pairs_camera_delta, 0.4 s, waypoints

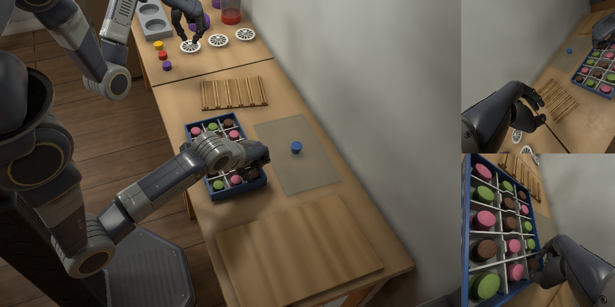R 59 49 991, 31 66 68, 42 -74 53, 12, tips 16 27 124, 15 66 126, 6 43 69, -10 40 62, -22 40 56. L -114 -326 1063, 0 61 79, -100 -4 3, 13, tips 15 -33 124, 24 -61 126, 6 -61 126, -10 -40 66, -22 -39 59. Base. Camera 852, 0 -61 -79

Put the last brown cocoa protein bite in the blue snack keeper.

R: position x=+0 y=+2 z=+1 grip=+1 thumb thumb_x=+0 thumb_y=-1 thumb_z=+0 index index_x=+0 index_y=+1 index_z=+0 middle middle_x=+0 middle_y=+0 middle_z=+0 ring ring_x=+0 ring_y=+0 ring_z=+0 little little_x=+0 little_y=+0 little_z=+0 | L: position x=+19 y=+12 z=-10 grip=+26 thumb thumb_x=+0 thumb_y=+13 thumb_z=+1 index index_x=+0 index_y=-13 index_z=+0 middle middle_x=+0 middle_y=-14 middle_z=+0 ring ring_x=+0 ring_y=+0 ring_z=+0 little little_x=+0 little_y=+0 little_z=+0 | base forward=+0 left=+0 turn_left=+0.0
